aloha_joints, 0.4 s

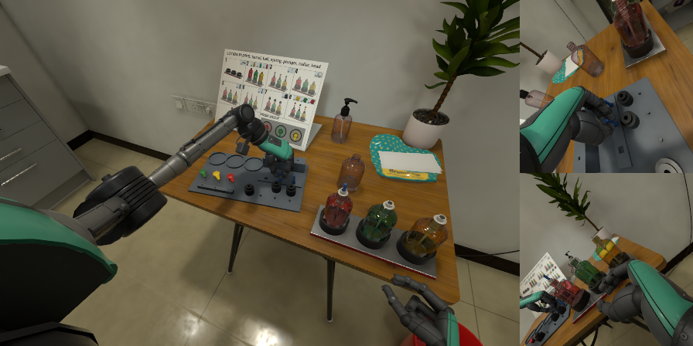R joints -23 43 -29 120 82 25 25, 376 -101 818, 53 84 -14, 84 -54 0, 15, tips 15 32 124, 23 61 125, 6 62 125, -10 40 66, -22 39 60. L joints 51 33 -34 61 78 -73 -65, 592 235 794, 1 0 -100, -36 93 0, 0, tips 15 -39 124, 24 -54 125, 6 -53 125, -10 -40 65, -22 -39 59. Torso joints 249. Base. Head 27 39. Camera 128 39 1304, 61 35 -71, 45 -89 -5
[0.890, 0.575, -0.595, 1.069, 1.366, -1.281, -1.130, 0.00, 0.015, -0.039, 0.124, 0.024, -0.054, 0.125, 0.006, -0.053, 0.125, -0.010, -0.040, 0.065, -0.022, -0.039, 0.059, -0.402, 0.744, -0.505, 2.088, 1.423, 0.431, 0.436, 0.15, 0.015, 0.032, 0.124, 0.023, 0.061, 0.125, 0.006, 0.062, 0.125, -0.010, 0.040, 0.066, -0.022, 0.039, 0.060, 0.249, 0.000, 0.000, 0.000, 0.470, 0.679]

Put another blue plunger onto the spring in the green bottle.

[0.894, 0.620, -0.606, 1.202, 1.404, -1.298, -1.025, 0.00, 0.015, -0.039, 0.124, 0.024, -0.053, 0.125, 0.006, -0.052, 0.125, -0.010, -0.040, 0.064, -0.021, -0.039, 0.059, -0.403, 0.745, -0.504, 2.091, 1.424, 0.431, 0.435, 0.16, 0.015, 0.031, 0.124, 0.023, 0.061, 0.125, 0.006, 0.062, 0.125, -0.010, 0.041, 0.066, -0.021, 0.039, 0.060, 0.248, 0.000, 0.000, 0.000, 0.469, 0.679]
